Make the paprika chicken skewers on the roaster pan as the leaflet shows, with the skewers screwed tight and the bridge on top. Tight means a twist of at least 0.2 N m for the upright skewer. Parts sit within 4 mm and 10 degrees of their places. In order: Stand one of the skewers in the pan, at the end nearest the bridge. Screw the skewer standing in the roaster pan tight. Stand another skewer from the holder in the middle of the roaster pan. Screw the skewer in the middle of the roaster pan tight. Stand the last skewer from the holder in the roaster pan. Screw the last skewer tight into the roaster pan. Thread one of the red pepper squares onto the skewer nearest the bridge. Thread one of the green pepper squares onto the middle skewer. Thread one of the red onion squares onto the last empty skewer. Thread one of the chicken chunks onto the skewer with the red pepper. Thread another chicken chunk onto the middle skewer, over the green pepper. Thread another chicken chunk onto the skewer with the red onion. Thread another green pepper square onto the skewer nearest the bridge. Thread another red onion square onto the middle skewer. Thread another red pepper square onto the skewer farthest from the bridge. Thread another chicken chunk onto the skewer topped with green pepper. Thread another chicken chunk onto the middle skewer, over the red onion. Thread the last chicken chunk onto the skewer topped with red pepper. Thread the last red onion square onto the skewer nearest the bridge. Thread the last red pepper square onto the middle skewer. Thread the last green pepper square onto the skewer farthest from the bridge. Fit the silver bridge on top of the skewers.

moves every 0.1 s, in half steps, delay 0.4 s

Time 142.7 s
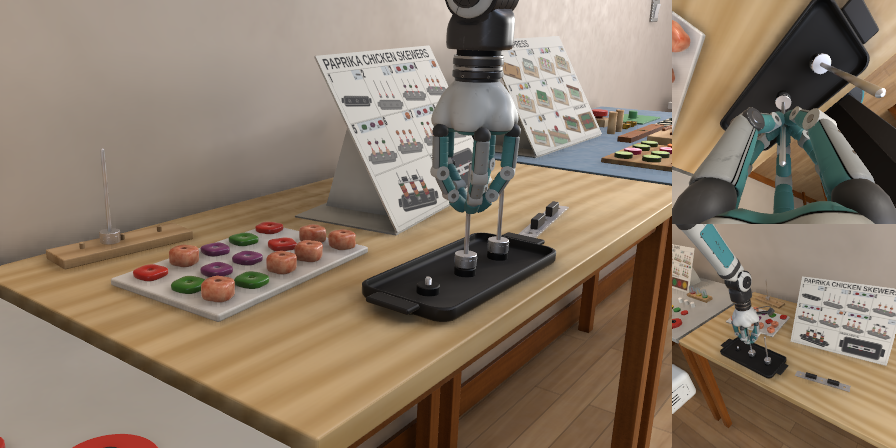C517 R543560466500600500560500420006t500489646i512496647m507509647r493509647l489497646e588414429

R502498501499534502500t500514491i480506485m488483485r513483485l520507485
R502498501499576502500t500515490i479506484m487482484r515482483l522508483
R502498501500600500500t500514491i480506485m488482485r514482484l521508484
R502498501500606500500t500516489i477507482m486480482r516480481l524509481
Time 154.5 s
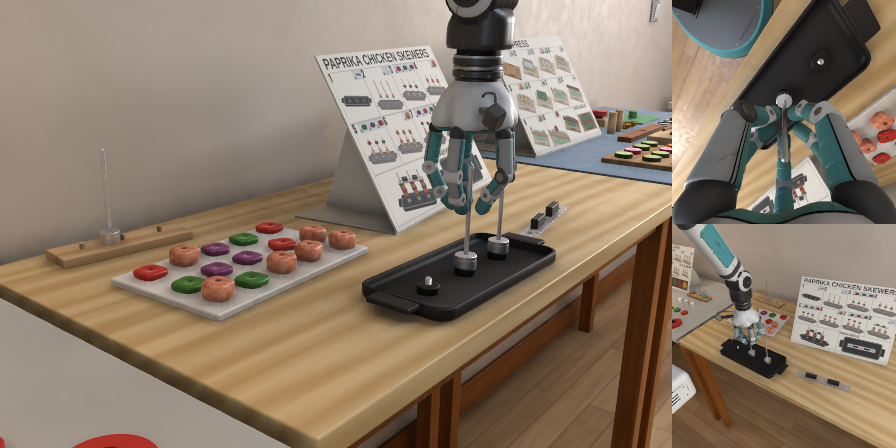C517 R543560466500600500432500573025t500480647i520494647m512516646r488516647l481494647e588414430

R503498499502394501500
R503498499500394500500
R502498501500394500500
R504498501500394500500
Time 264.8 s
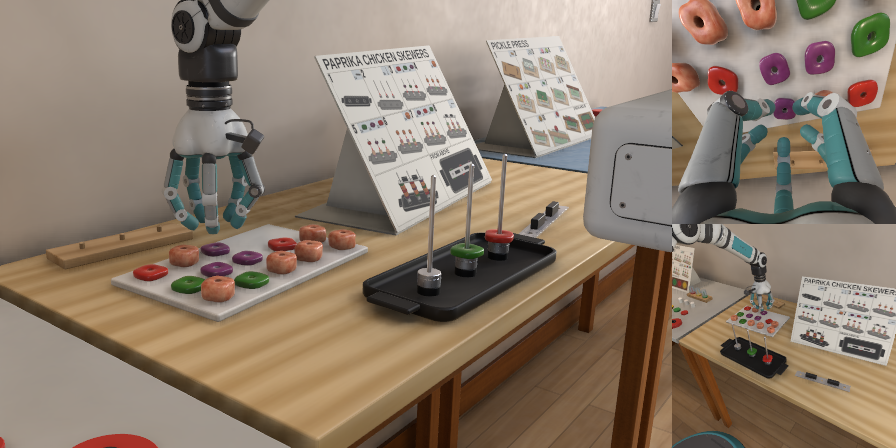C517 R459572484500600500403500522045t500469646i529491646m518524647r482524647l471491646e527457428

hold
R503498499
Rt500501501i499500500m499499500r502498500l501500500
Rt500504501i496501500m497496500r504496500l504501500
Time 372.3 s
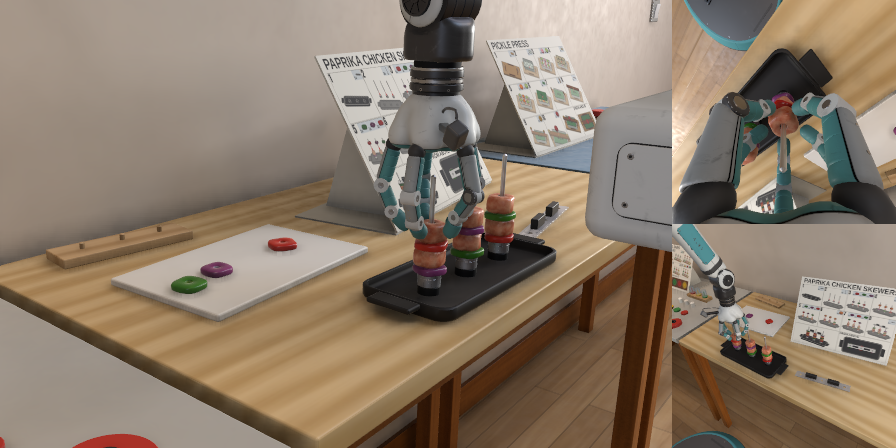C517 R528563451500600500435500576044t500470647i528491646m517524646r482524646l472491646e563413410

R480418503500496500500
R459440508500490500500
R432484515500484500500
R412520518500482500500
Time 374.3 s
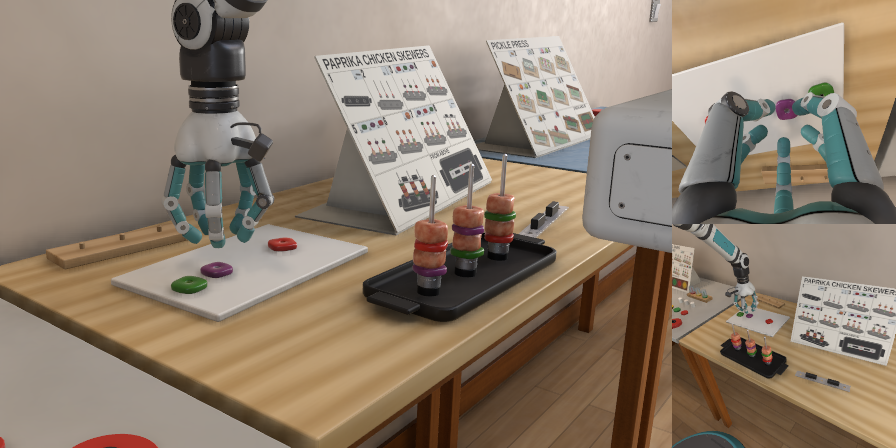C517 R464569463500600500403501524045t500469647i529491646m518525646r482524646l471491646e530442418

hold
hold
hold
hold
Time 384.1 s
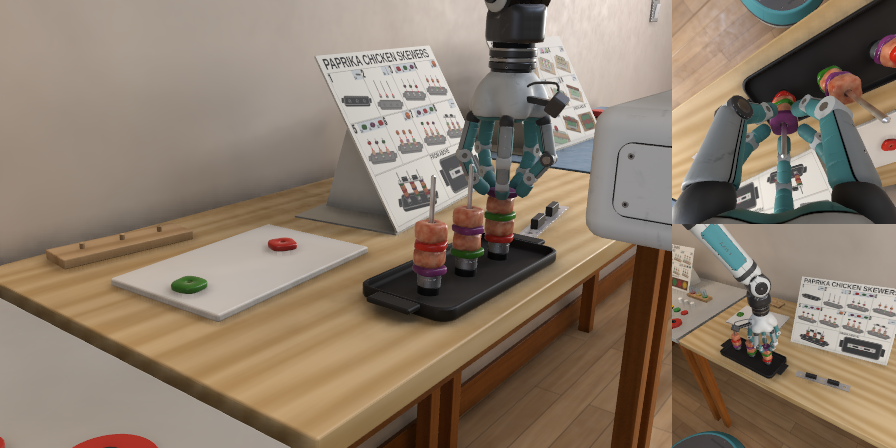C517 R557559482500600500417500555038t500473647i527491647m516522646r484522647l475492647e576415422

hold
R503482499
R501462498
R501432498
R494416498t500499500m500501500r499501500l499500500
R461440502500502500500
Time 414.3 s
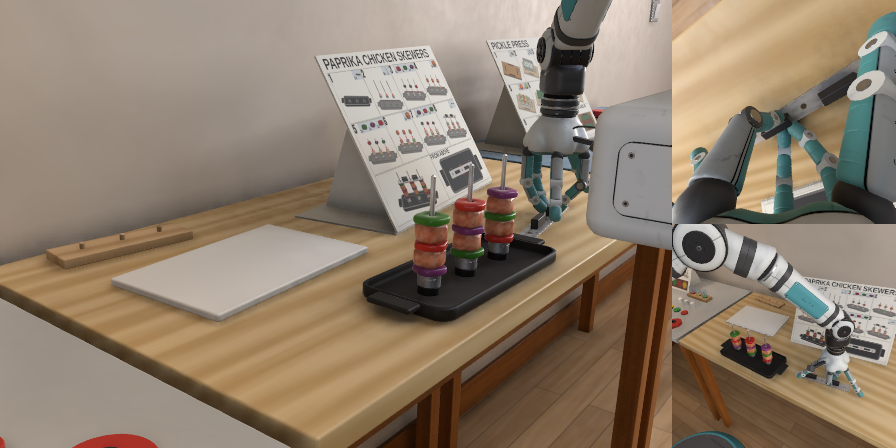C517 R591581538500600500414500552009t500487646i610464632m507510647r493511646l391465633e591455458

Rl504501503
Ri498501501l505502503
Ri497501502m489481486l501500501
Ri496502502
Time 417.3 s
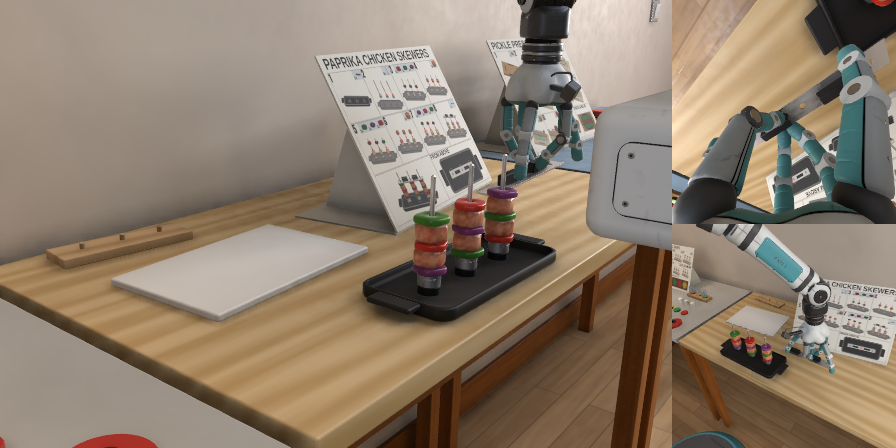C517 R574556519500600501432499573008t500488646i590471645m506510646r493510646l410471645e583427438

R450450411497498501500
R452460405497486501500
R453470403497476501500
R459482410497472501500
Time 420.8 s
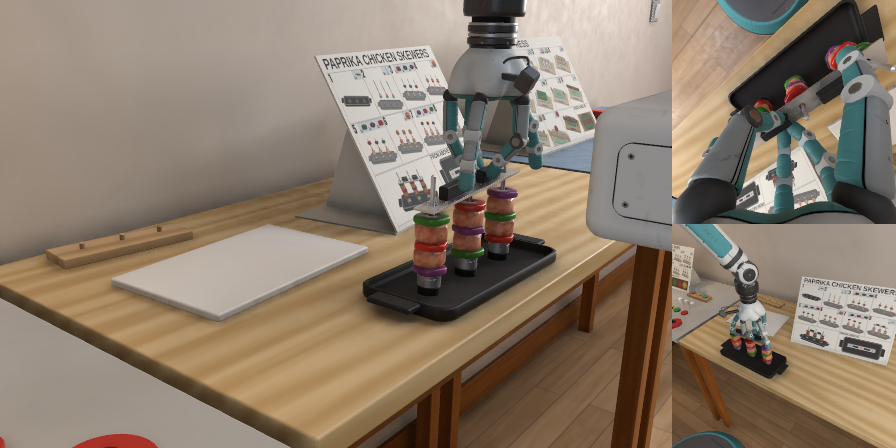C517 R547553472499600498424500566008t500488646i589471645m507509646r493509646l411471645e574411414

hold
R501498498500500500500
R501498498t500518488m495484490r505487492
Rt500507496m498494497r501495497
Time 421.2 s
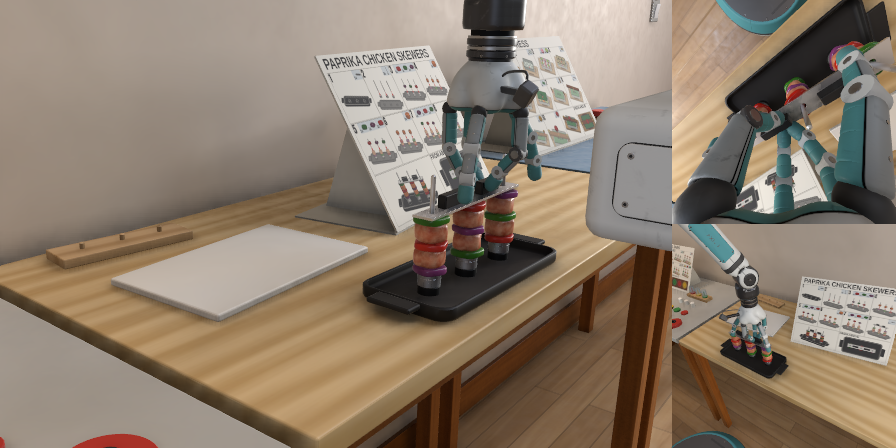C517 R547555472499600499425500566008t500488646i589471645m507509646r493509646l411471645e574412415

Rt500499500m500501500r500501500
R503498499
Rm501501500r500501500
Rt500500499r499500499
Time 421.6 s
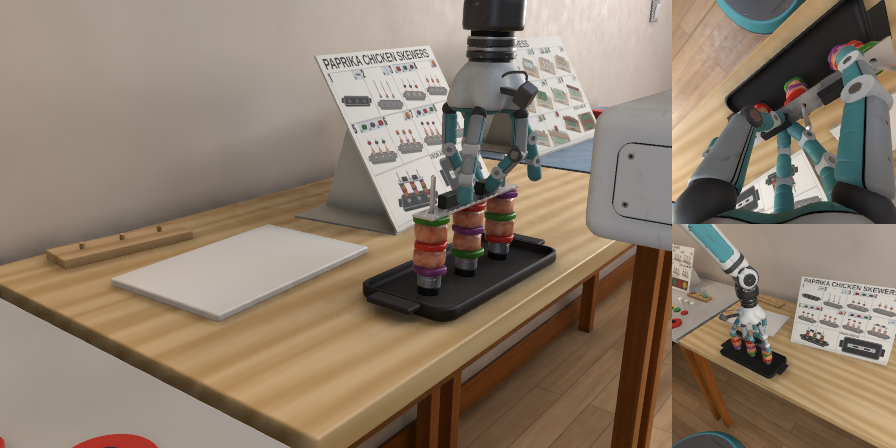C517 R547555472499600499425500566008t500487646i589471645m507509646r493509646l411471645e574412415

Rt500498499m502502499r498502499
Rt500493499i508498496m506506499r495506499l492498496
Rt500490500i515495491m507508499r494508500l487496492
Rt500494501i516495490m505506500r495506501l487496492
Ri515495490m502503501l487496491
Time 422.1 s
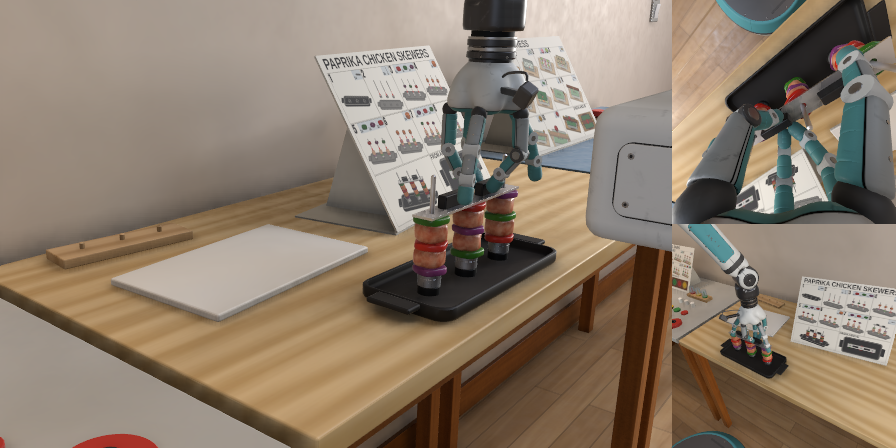C517 R547555472499600499425500566013t500485646i589471645m508511647r492512646l411471645e574412415

Ri510497493r499501501l491497494
Ri507498494l493498495
Rl495498496
R501496498t500498500i502499498m501502500r499501500l495498496
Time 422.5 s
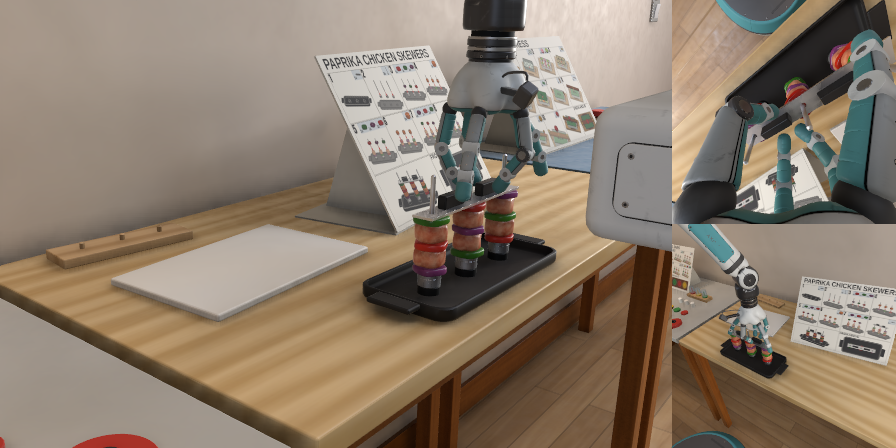C517 R547555472499600499425500566030t500476646i603466637m513518646r487518646l400467638e574412415

R501486498t500495500i504499496m503505500r497504500
R503472499t500491500i504499496m505507500r495507500
R503452499t500492500m505507500r495507500
R503434497t500499500i502499498m501501500r499501500
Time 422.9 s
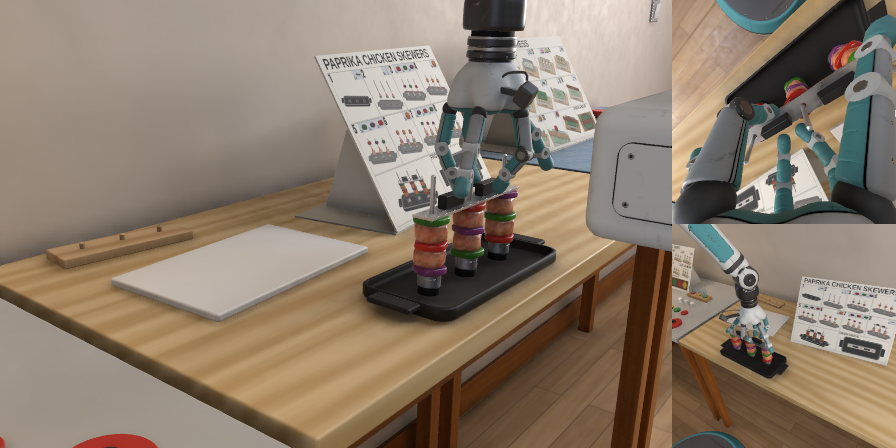C517 R547555472499600499425500566030t500477647i609465633m514518647r486519646l391465632e574412415

R506426489t500499500m501501500r499501500
R509426482t500497500m502503500r498503500
R511430476t500492500i503499497m505507500r495507500
R514436473t500491500m506508500r495508500
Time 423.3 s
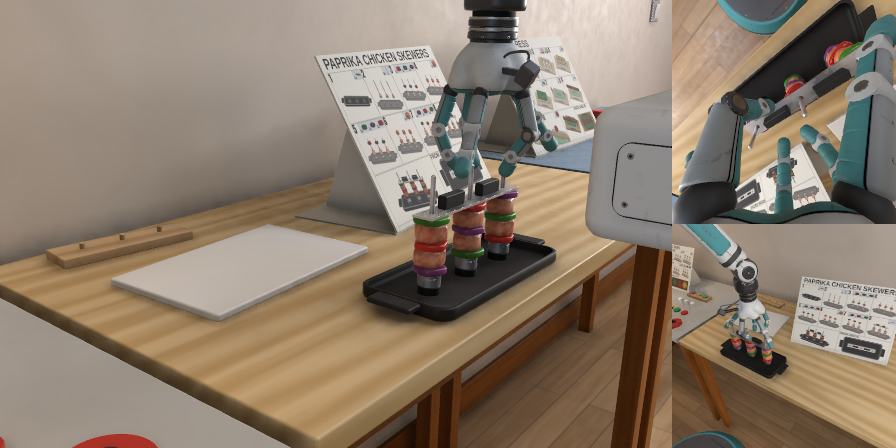C517 R547548472499600499425500566046t500468647i610464632m518525647r482525646l387463629e575410411

R513452477
R508468484m502503500
R505484491
hold
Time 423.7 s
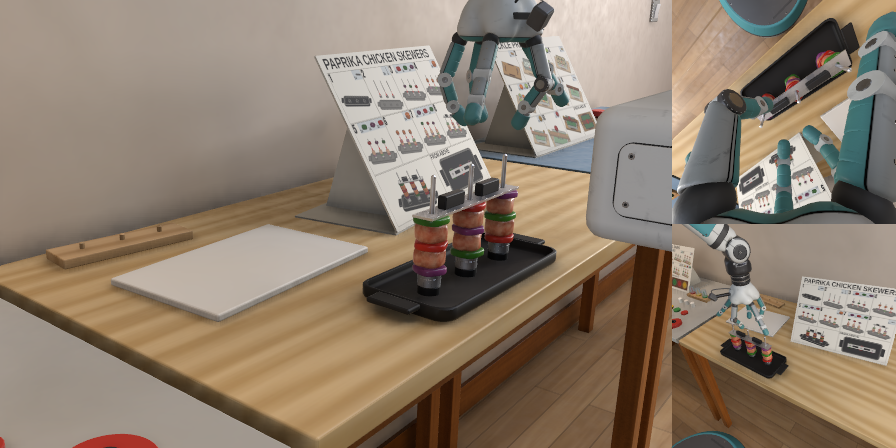C517 R549531467499600499425500566058t500463647i611464631m522530647r478530646l387463629e582404396

hold
hold
hold
hold
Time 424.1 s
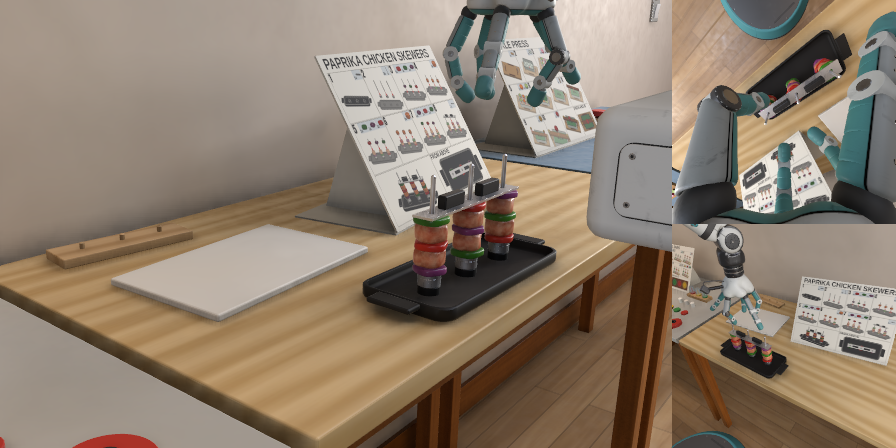C517 R551526465499600499425500566065t500459647i611464631m524533647r477533646l387463629e584403391

hold
hold
hold
hold
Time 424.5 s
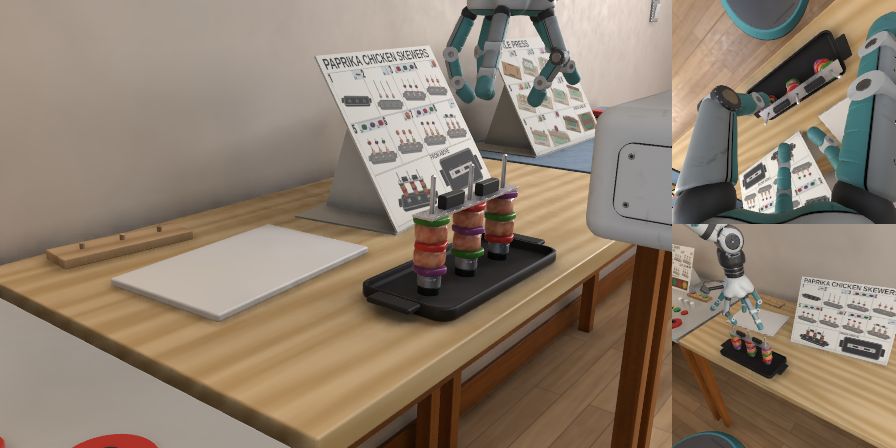C517 R551526465499600499425500566065t500459647i611464631m524533647r477533646l387463629e584403391

hold
hold
hold
hold
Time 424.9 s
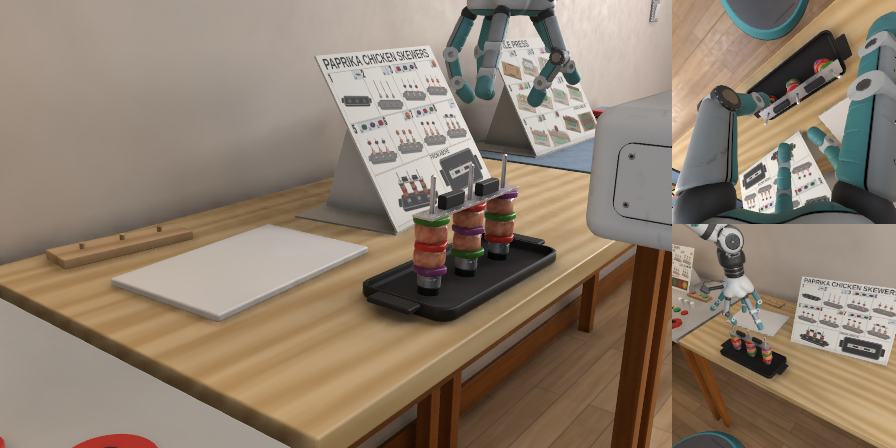C517 R551526465499600499425500566065t500459647i611464631m524533647r477533646l387463629e584403391

done
